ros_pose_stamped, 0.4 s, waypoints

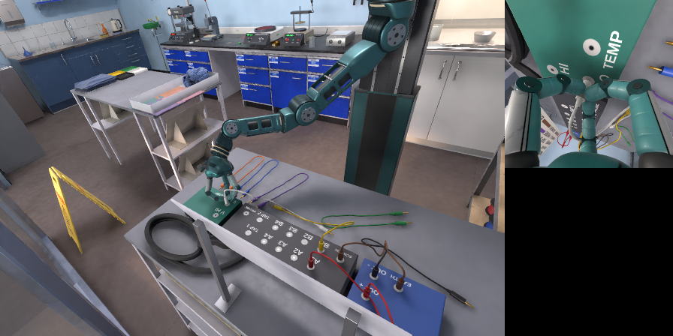R 629 -292 890, 28 33 -90, -90 42 -13, 4, tips 0 -14 137, 3 2 131, -12 7 137. Base. Camera 1043 224 1503, -59 -54 -60, -59 79 -12
pose: {position: {x: 0.6291, y: -0.2921, z: 0.8903}, orientation: {x: -0.535, y: 0.815, z: 0.062, w: 0.214}}
gripper: {position: 0.0043}
thumb: {thumb_x: 0.0000, thumb_y: -0.0141, thumb_z: 0.1369}
index: {index_x: 0.0030, index_y: 0.0017, index_z: 0.1314}
middle: {middle_x: -0.0119, middle_y: 0.0069, middle_z: 0.1370}
base: {forward: 0.0000, left: 0.0000, turn_left: 0.000}

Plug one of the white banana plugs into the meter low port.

pose: {position: {x: 0.6291, y: -0.2921, z: 0.8871}, orientation: {x: -0.535, y: 0.816, z: 0.064, w: 0.211}}
gripper: {position: 0.0000}
thumb: {thumb_x: 0.0000, thumb_y: -0.0071, thumb_z: 0.1329}
index: {index_x: 0.0025, index_y: 0.0017, index_z: 0.1319}
middle: {middle_x: -0.0030, middle_y: 0.0019, middle_z: 0.1309}
base: {forward: -0.0001, left: 0.0000, turn_left: 0.000}
